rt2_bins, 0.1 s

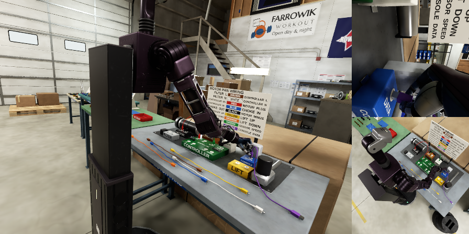R 579 -295 69, 11 -75 -65, 99 1 16, 4, tips 13 27 104, 13 50 105, 6 38 53, -8 36 47, -19 35 43. Base. Camera -333 -679 463, 63 74 -24, 77 -64 8

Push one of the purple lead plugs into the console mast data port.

0 128 128 127 128 128 128 255 128 128 128 128 128 128 128 128 128 128 128 128 128 128 128 128 128 128
